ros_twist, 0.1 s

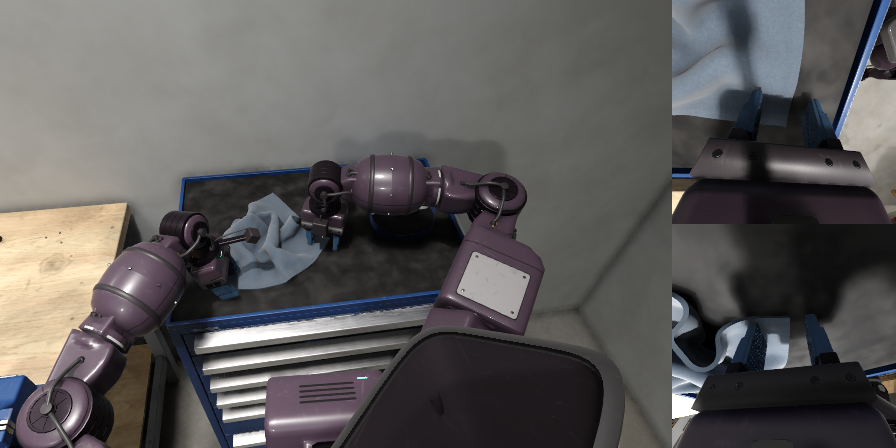R 576 -442 18, 0 2 -100, -93 -37 0, 50. L 661 -218 23, -25 -22 -94, -66 76 0, 50. Camera 155 132 805, 39 -57 -72, -81 -58 3

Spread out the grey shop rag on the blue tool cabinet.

right_twist: {linear: {x: 0.001, y: 0.004, z: -0.008}, angular: {x: 0.00, y: 0.00, z: 0.00}}
right_gripper: {position: 0.050}
left_twist: {linear: {x: -0.002, y: 0.002, z: -0.007}, angular: {x: 0.00, y: 0.00, z: 0.00}}
left_gripper: {position: 0.050}
